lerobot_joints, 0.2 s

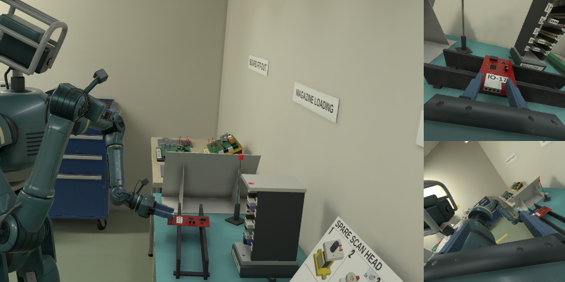R joints 55 26 -3 118 -56 86 11, 316 -96 588, -24 96 -12, 89 17 -42, 110. L joints 13 76 -80 111 -53 -68 -43, 375 431 92, 92 28 -28, 29 -96 1, 50. Torso joints 501. Base. Camera 906 -1201 798, -23 95 -23, 97 25 8
{"right_j1.pos": 54.7, "right_j2.pos": 25.6, "right_j3.pos": -3.1, "right_j4.pos": 117.5, "right_j5.pos": -56.2, "right_j6.pos": 85.9, "right_j7.pos": 10.8, "right_grip.pos": 100, "left_j1.pos": 13.4, "left_j2.pos": 76.0, "left_j3.pos": -79.7, "left_j4.pos": 110.5, "left_j5.pos": -53.3, "left_j6.pos": -68.1, "left_j7.pos": -43.2, "left_grip.pos": 46, "t1.pos": 501.0, "forward.pos": 0.0, "left.pos": 0.0, "turn_left.pos": 0.0}

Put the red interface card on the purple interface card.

{"right_j1.pos": 54.6, "right_j2.pos": 25.6, "right_j3.pos": -3.1, "right_j4.pos": 117.6, "right_j5.pos": -56.2, "right_j6.pos": 85.9, "right_j7.pos": 10.8, "right_grip.pos": 100, "left_j1.pos": 13.7, "left_j2.pos": 75.4, "left_j3.pos": -79.9, "left_j4.pos": 109.6, "left_j5.pos": -53.3, "left_j6.pos": -67.7, "left_j7.pos": -43.0, "left_grip.pos": 46, "t1.pos": 501.1, "forward.pos": 0.2, "left.pos": 0.0, "turn_left.pos": 0.0}
